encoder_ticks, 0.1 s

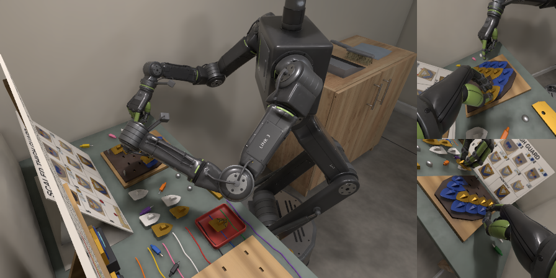R joints 41 15 -31 84 53 -74 -27, 552 -42 52, 5 9 -99, 51 85 10, 0, tips 33 78 94, 29 110 121, 5 40 64, -10 37 59, -22 38 55. L joints 41 38 -28 89 82 -82 -22, 494 179 92, -22 -21 -95, -58 81 -4, 6, tips 16 -37 125, 23 -57 126, 6 -57 126, -11 -42 56, -22 -42 51. Torso joints 405. Base. Camera 293 935 753, 0 -78 -63, -100 2 -2
2513,2216,1691,3005,2649,1208,1738,0,33,78,94,29,110,121,5,40,64,-10,37,59,-22,38,55,2515,2477,1725,3061,2986,1113,1797,6,16,-37,125,23,-57,126,6,-57,126,-11,-42,56,-22,-42,51,405,0,0,2048

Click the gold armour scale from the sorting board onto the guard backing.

2513,2216,1691,3006,2649,1208,1738,0,33,78,94,29,109,121,5,40,64,-10,37,59,-22,38,55,2556,2404,1686,3012,2945,1128,1826,0,16,-49,121,22,-51,123,6,-51,123,-11,-43,56,-21,-42,51,405,0,0,2048
